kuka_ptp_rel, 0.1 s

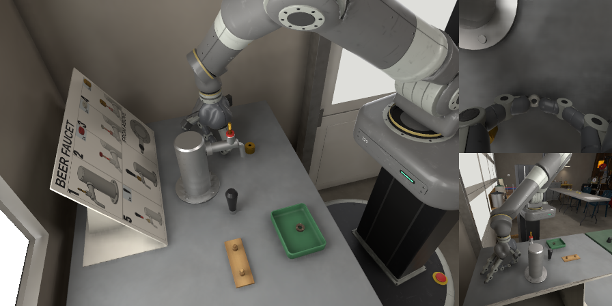R joints -1 51 -54 114 43 55 -27, 425 -329 7, 0 -1 -100, 27 -96 1, 11, tips 0 -20 159, 30 125 157, 0 15 161, -30 125 157. Torso joints 679. Camera 647 355 678, -25 -67 -70, -91 41 -6

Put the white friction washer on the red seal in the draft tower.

GRIP(0.0)
SET_thumb({thumb_x 0.0, thumb_y 0.9, thumb_z -0.8})
SET_index({index_x 0.0, index_y -5.0, index_z 4.0})
SET_middle({middle_x 0.0, middle_y -1.2, middle_z -1.8})
SET_ring({ring_x 0.0, ring_y -5.0, ring_z 4.0})
